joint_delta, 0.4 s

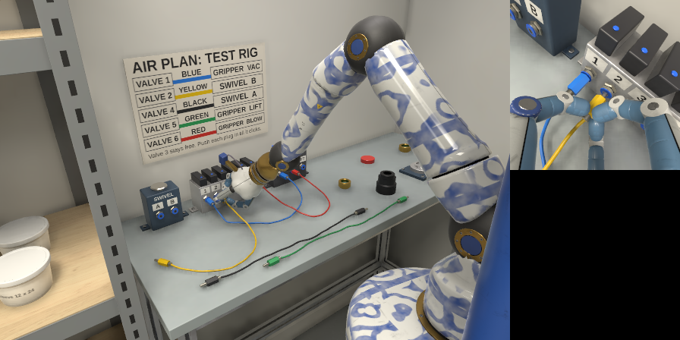R joints -10 39 8 109 137 20 -56, 638 241 48, 61 47 -64, 50 -85 -15, 7, tips 0 -15 132, 5 3 128, -11 9 133. Torso joints 519. Base. Camera -224 462 532, 85 -32 -41, -37 -93 -5

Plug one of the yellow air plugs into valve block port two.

R490503489495516506493493t500512491i494497497m516488485 B500500500
